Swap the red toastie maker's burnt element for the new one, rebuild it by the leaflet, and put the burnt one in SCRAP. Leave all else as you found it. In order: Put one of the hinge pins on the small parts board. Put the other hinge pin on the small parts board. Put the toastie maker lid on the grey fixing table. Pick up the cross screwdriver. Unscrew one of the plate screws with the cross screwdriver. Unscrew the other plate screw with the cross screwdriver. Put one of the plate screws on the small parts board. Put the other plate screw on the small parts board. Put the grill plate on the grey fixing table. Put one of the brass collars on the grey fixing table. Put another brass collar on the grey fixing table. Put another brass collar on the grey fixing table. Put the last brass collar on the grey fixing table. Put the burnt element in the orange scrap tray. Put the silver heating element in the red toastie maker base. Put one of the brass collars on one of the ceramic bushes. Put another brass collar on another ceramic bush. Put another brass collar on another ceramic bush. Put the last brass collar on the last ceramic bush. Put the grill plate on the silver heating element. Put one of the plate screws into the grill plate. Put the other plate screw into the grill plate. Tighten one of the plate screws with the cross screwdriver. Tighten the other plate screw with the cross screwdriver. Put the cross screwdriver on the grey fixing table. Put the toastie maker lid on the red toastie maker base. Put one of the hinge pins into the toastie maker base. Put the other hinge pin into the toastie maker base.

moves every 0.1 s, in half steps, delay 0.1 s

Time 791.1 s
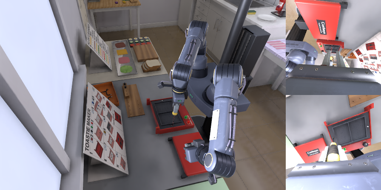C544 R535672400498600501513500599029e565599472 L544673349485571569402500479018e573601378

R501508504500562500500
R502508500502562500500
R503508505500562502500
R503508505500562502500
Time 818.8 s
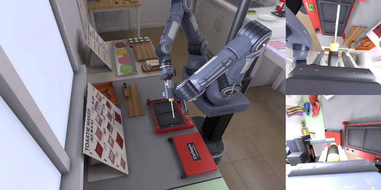C544 R528659415515570431485571569029e547581520 L528660418484571569403500478056e597575405

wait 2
L502498502500500500460
L502498502500500500460
L502498502500500500460
L502498502500500500460
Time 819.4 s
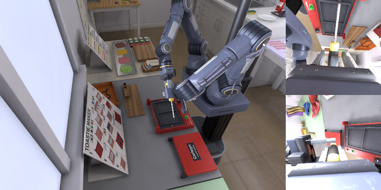C544 R528659415515570431485571569029e547581520 L528660418484571569403500478046e597575405

L502500502500500500461
hold
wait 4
R500498502500500498517
hold
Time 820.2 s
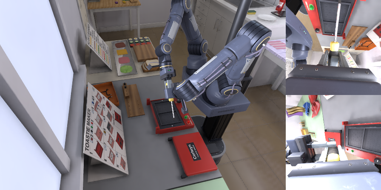C544 R528659415515571431485571569029e547581520 L528660418485571569403500478032e597575405

L502498502
R502498502
hold
hold
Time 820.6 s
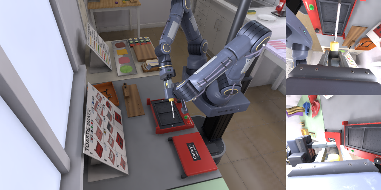C544 R528659415515571431485571569046e547581520 L528660418485571569403500478032e597575405

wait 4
R501496506
R501490510
R499482520
R498474528
R497468534
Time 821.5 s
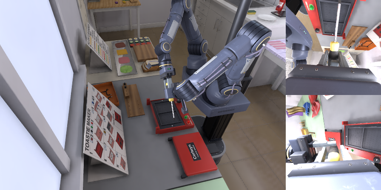C544 R528656418515571431485571569046e548580523 L528660418485571569403500478032e597575405

R495464538
R494460540
R494460540
R497462538
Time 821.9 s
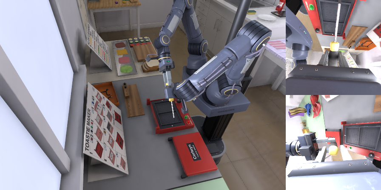C544 R527649425515570431485571569046e553577530 L528660418485571569403500478032e597575405

R498470530
R499478522
R500484514
R501492508
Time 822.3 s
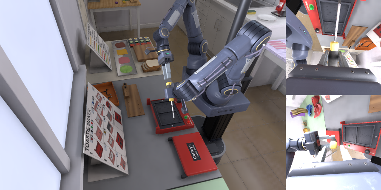C544 R526643430515570431485571569046e555576534 L528660418485571569403500478032e597575405

hold
hold
hold
R504500503500498502540 L501500496498504502500
R504502503501494504540 L501502490496508501500
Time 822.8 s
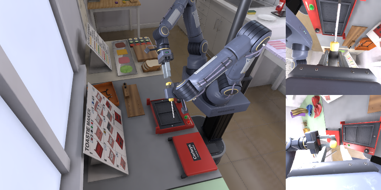C544 R526643431515571431485571569046e555576534 L528660418485571569402500478032e597575405

R506504503503488506540 L500504482494512503500
R507508505505482509540 L500508474491518505500
R511512506507478511530 L499512465489524507500e463506503
R513514508509476511500 L498512459487526506500
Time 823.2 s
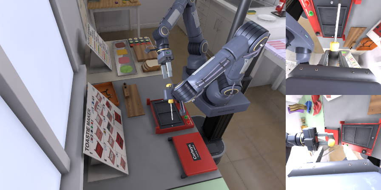C544 R527644431518573434475568569082e554576533 L528662413490574566401497488032e592576405

R513512508508474513500 L498512459485526508500
R513512508508474513500 L500514456485528508500
R513512508508474513500 L500514458485528508500
R511512508508474513500 L498512457485528506500
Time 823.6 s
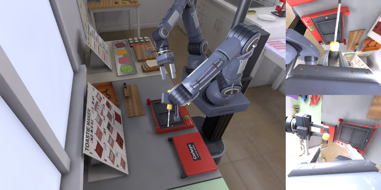C544 R529647433523579442457561566090e553577530 L528665404498580560401491508032e586578405

R511512508508474513500 L498512457485528508500
R511512506508474513500 L498512455485528508500
R511512506508474513500 L498512453485526508500
R511514506508474513500 L496512453485528508500
